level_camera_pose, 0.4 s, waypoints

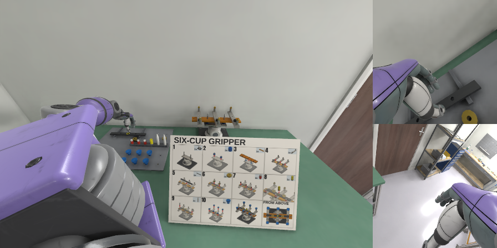R 460 40 -347, 0 100 0, 96 0 29, 96, tips 15 -12 123, 21 106 124, 4 106 125, -13 107 122. L -360 446 675, 0 100 2, -5 2 -100, 33, tips 15 -23 124, 24 -71 126, 6 -71 126, -10 -40 66. Base. Head 63 32. Camera 516, 0 52 85, 100 0 0
R615510163500600500596500529096t500500500i500500500m500500500r500500500 L410612419500600502495502400033t500500500i500500500m500500500r500500500 B500500500 E500500

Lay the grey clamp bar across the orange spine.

L410623418500600502495502400034m500499500 E499500
